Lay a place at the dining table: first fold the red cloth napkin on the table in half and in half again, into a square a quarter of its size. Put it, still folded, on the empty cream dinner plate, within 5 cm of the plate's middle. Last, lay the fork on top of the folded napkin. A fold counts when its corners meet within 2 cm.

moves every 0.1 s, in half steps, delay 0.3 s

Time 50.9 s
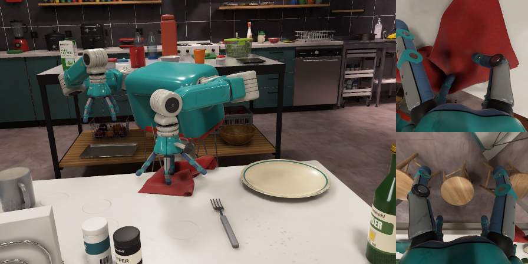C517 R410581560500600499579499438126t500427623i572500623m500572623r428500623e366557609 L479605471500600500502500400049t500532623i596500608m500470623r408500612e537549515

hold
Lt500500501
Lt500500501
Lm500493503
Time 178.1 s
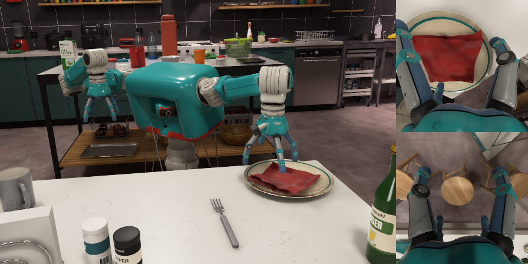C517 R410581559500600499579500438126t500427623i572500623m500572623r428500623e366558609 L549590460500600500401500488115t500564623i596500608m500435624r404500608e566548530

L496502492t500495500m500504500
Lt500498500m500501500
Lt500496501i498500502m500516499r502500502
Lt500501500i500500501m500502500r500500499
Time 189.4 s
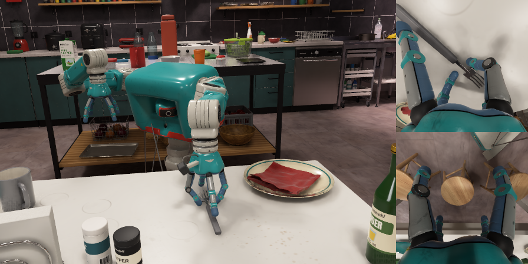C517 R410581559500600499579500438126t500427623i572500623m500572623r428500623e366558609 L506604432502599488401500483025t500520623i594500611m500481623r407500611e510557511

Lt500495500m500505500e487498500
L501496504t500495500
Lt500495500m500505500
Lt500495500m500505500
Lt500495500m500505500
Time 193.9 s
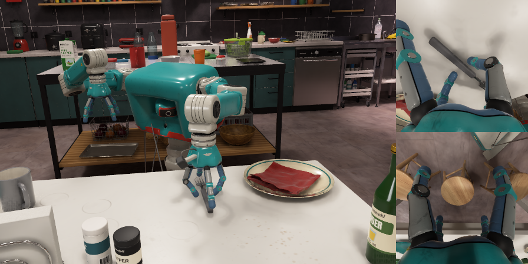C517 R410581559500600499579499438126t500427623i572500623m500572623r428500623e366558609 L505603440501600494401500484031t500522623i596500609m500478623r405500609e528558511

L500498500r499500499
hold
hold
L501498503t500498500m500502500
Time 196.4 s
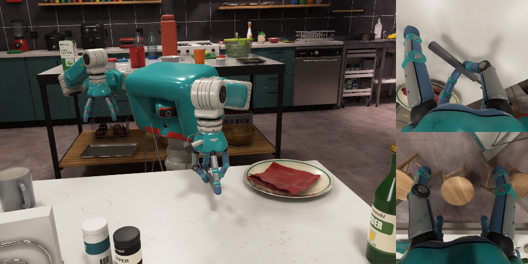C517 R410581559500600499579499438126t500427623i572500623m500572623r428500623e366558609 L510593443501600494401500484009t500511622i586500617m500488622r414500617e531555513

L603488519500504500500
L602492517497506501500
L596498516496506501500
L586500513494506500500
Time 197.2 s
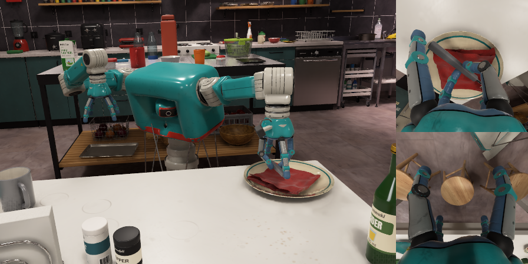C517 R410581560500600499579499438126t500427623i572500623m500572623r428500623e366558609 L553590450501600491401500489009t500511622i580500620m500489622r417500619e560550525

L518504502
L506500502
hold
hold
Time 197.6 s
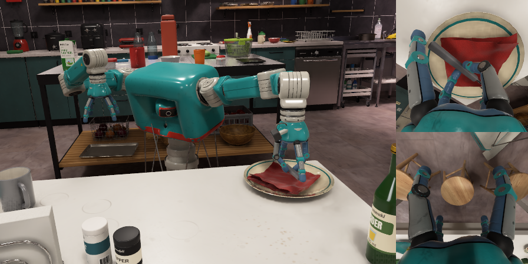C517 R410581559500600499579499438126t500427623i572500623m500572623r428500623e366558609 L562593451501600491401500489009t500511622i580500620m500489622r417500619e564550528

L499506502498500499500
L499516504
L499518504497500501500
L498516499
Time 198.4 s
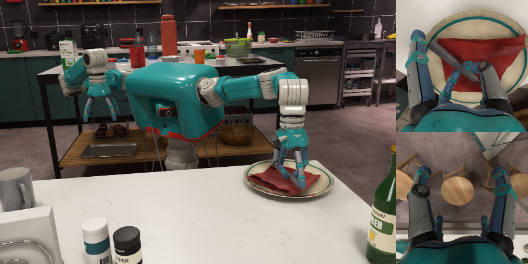C517 R410581560500600499579499438126t500427623i572500623m500572623r428500623e366558609 L561598451501599489401500490009t500511622i580500620m500489622r417500619e566550529

hold
L500500500502500501500
L500502500504500499500
L500504500504500499500
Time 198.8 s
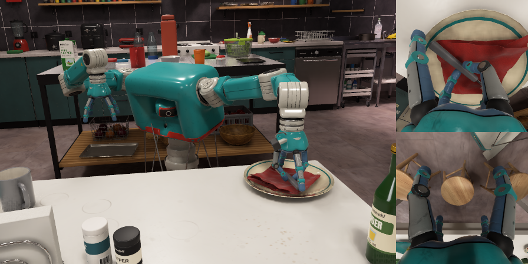C517 R410581560500600499579499438126t500427623i572500623m500572623r428500623e366558609 L561599451501599490401500490009t500511622i580500620m500488622r416500618e565550529

L500502500504500501500
hold
L500498500500500500500
hold
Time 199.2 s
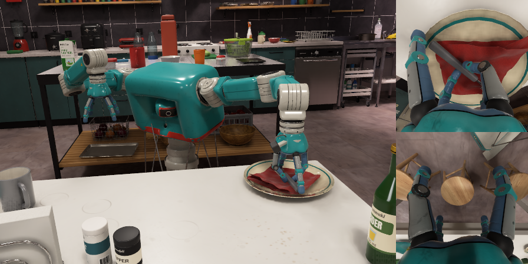C517 R410581559500600499579499438126t500427623i572500623m500572623r428500623e366558609 L561600451501600493401500490009t500511622i580500620m500488622r416500618e564552527

hold
hold
L502498501t500493496i499500500m500511494
L502498501500500500500t500497499m500504498r499500500
Lt500501500i501500500m500499500
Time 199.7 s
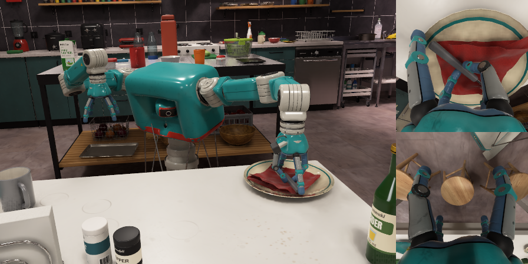C517 R410581559500600499579499438126t500427623i572500623m500572623r428500623e366558609 L561600451500600494401500490009t500511622i580500620m500488622r416500618e563552526

Lt500502500i501500500m500498500
Lt500503500m500497500r501500501
Lt500504500m500496500r502500501
Lt500512500i507500495m500488500r496500497
Lt500514500i511500492m500486500r489500492
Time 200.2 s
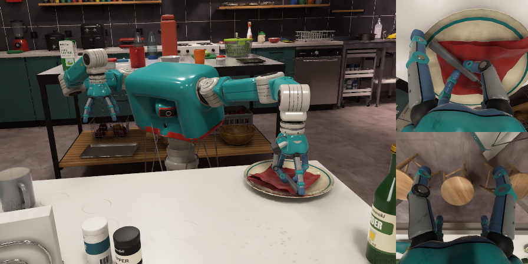C517 R410581559500600499579499438126t500427623i572500623m500572623r428500623e366558609 L561600451500600495401500490013t500513623i581500620m500487623r416500618e562552526

Li512500492
Li510500493r491500493
Li506500495
Li503500497
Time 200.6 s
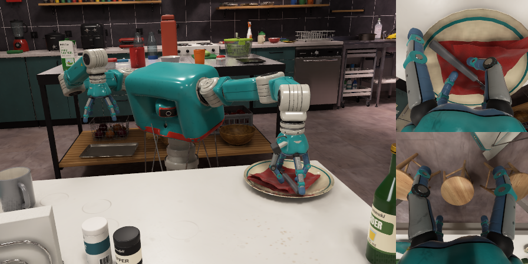C517 R410581559500600499579500438126t500427623i572500623m500572623r428500623e366558609 L561600451500600495401500490033t500524623i585500617m500477623r413500616e562552526

Li502500498
L502490501i502500498
L501480503i502500498
L500466506i502500498
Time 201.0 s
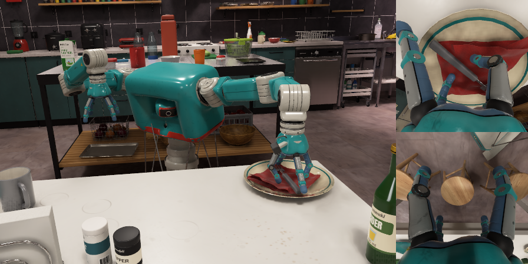C517 R410581559500600499579499438126t500427623i572500623m500572623r428500623e366558609 L561600451500600494401500490044t500529623i593500611m500471623r404500609e563552526

L499452510i502500498
L489438519i504500496
L475432529
L455442539502500501500
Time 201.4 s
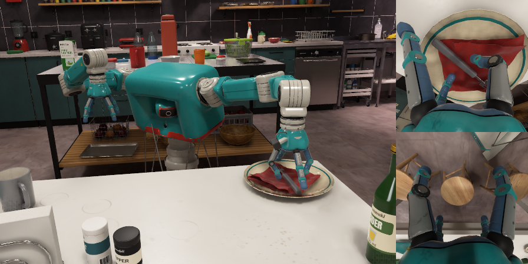C517 R410581559500600499579500438126t500427623i572500623m500572623r428500623e366558609 L561596451501600494401500490044t500529623i592500612m500471623r404500609e562551526

L432460548504500499500
L423468551
L422470553504500501500
L425470552504498501500
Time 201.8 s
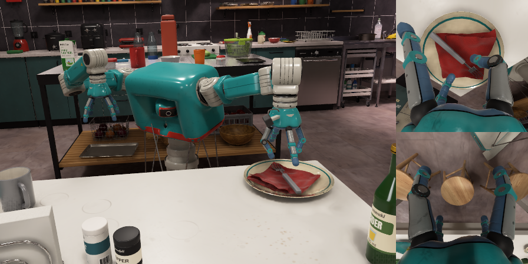C517 R410581560500600499579500438126t500427623i572500623m500572623r428500623e366558609 L555583457500600495401500490044t500529623i592500612m500471623r404500609e565546530

L425472550504498501500
L431476546504500501500
L441478541
L453480532502500501500
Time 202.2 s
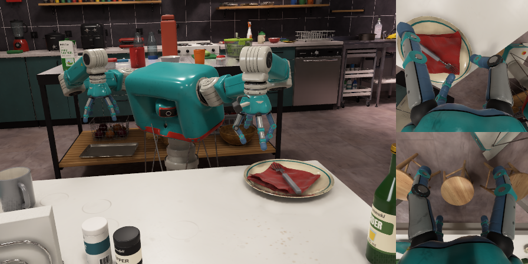C517 R410581560500600499579500438126t500427623i572500623m500572623r428500623e366558609 L538577469501600497401500489044t500529623i592500612m500471623r404500609e567543533

L465484526
L482492515502500501500
L494496504
hold
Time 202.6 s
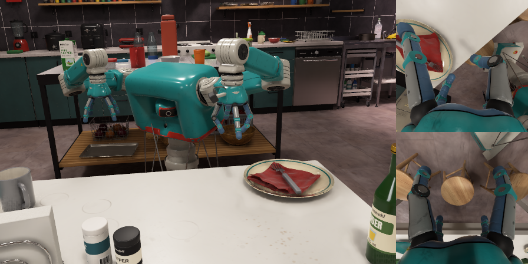C517 R410581560500600499579500438126t500427623i572500623m500572623r428500623e366558609 L523572478500600499401500489044t500529623i592500612m500471623r404500609e566543532

hold
hold
hold
hold
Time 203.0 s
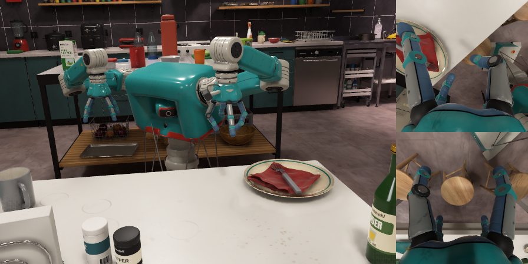C517 R410581559500600499579500438126t500427623i572500623m500572623r428500623e366558609 L521572479500600500401500489044t500529623i592500612m500471623r404500609e565543531

hold
hold
hold
hold
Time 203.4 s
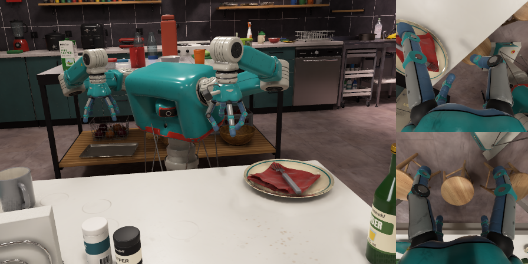C517 R410581559500600499579499438126t500427623i572500623m500572623r428500623e366558609 L521572479500600500401500489044t500529623i592500612m500471623r404500609e565543531

hold
hold
hold
hold
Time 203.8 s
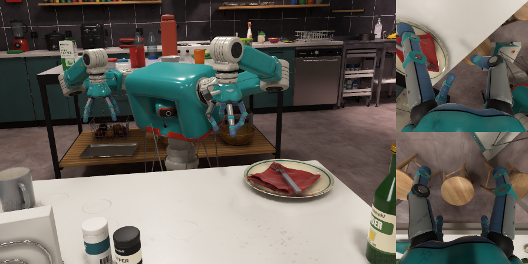C517 R410581559500600499579499438126t500427623i572500623m500572623r428500623e366558609 L521572479500600500401500489044t500529623i592500612m500471623r404500609e565543531

done
